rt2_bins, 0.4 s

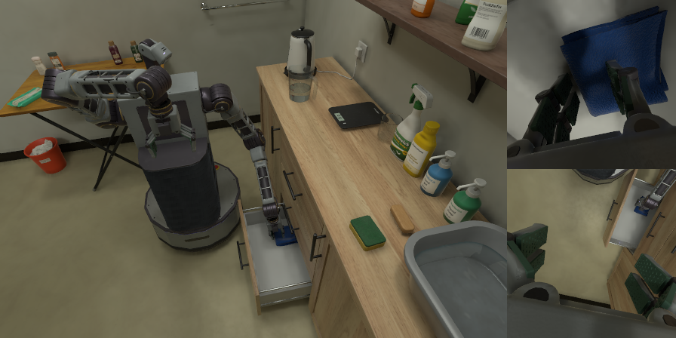R 502 77 996, 0 0 -100, 0 100 0, 112. L 334 458 140, 3 16 -99, 11 98 16, 50. Camera 1247 231 1578, -71 9 -69, 18 98 -6

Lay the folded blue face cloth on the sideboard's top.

0 128 128 128 128 128 128 0 128 128 120 128 128 128 141
